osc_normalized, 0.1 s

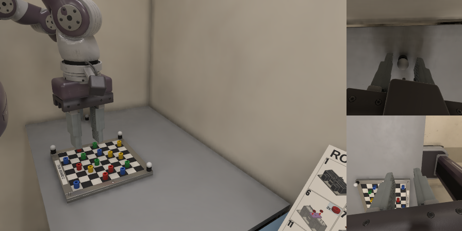R 280 -339 293, 0 0 -100, -99 -17 0, 34. L 467 391 28, 4 17 -98, 98 -21 0, 40. Base. Camera 170 -783 533, 53 75 -39, 83 -55 7

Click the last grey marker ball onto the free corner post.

[0.000, 0.000, 0.000, 0.000, 0.000, 0.000, 0.28, 0.005, 0.000, -0.008, 0.000, 0.000, 0.000, 0.15, 0.000, 0.000, 0.000]
